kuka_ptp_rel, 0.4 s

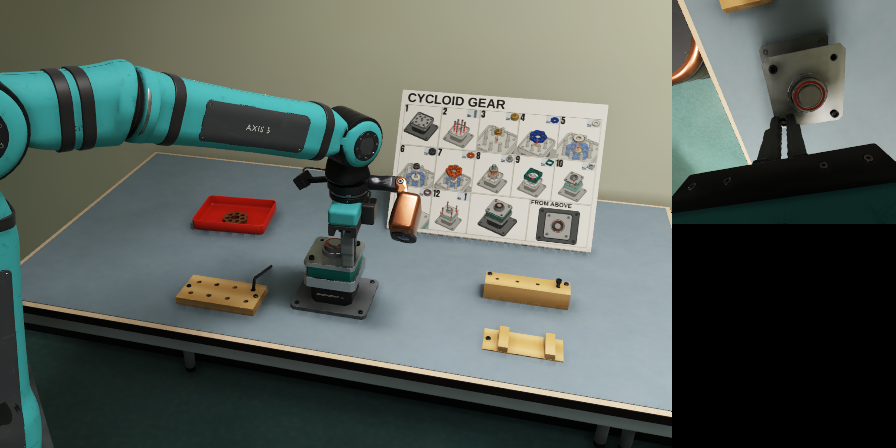R joints 44 3 108 0 69 50, 505 -421 110, 0 0 -100, 100 -6 1, 9. Camera -499 -557 749, 86 14 -49, 15 -99 -1

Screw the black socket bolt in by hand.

PTP_REL {A1 -0.01, A2 -0.02, A3 0.04, A4 -0.22, A5 -0.13, A6 44.84}
GRIP(0.0)
